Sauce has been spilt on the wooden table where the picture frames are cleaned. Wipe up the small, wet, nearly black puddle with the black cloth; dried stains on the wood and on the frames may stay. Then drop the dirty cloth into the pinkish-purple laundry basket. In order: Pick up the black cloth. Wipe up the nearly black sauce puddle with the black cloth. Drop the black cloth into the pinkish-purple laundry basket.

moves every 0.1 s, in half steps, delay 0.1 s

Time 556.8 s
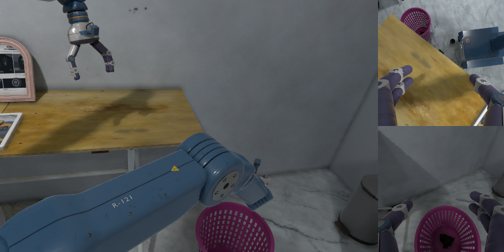C533 R571656414522551583597498476100t500441645i512558646m488558646e511572323 L430579445525594478434500425100t500559645i512442647m488442646e374518383

R493458492e494504511 L497460495e525502533
R492464494e493510512 L497466495e525502533
R491474493e492520514 L497478495e527504534
L498490496e527520534
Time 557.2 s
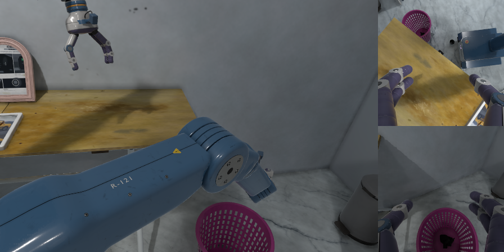C533 R571648414522551583597498476100t500441645i512558646m488558646e511564323 L430572445525594478434500425100t500559645i512442647m488442646e374510383

hold
hold
hold
hold
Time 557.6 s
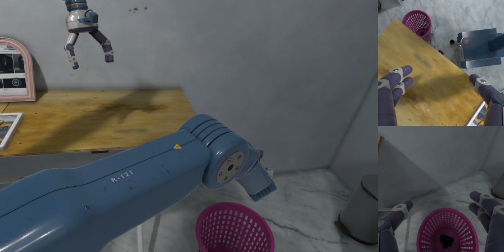C533 R571648414522551583597498476100t500441645i512558646m488558646e511563323 L430572445525594478434500425100t500559645i512442647m488442646e374507383

hold
hold
hold
hold
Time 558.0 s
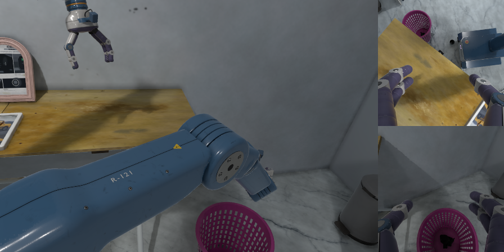C533 R571648414522551583597498476100t500441645i512558646m488558646e511563323 L430572445525594478434500425100t500559645i512442647m488442646e374507383

hold
hold
hold
hold
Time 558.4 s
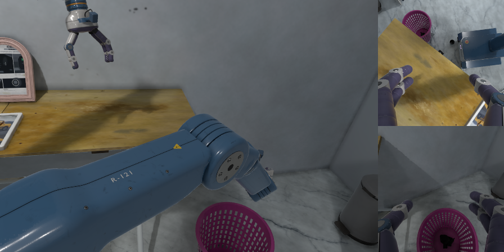C533 R571648414522551583597498476100t500441645i512558646m488558646e511563323 L430571445525594478434500425100t500559645i512442647m488442646e374507383

hold
hold
hold
hold
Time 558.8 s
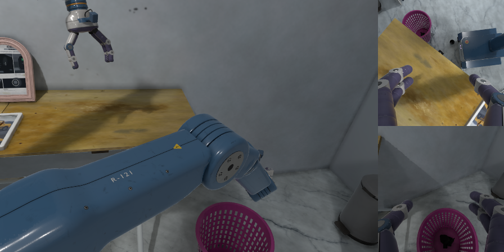C533 R571648414522551583597498476100t500441645i512558646m488558646e511563323 L430571445525594478434500425100t500559645i512442647m488442646e374507383

done
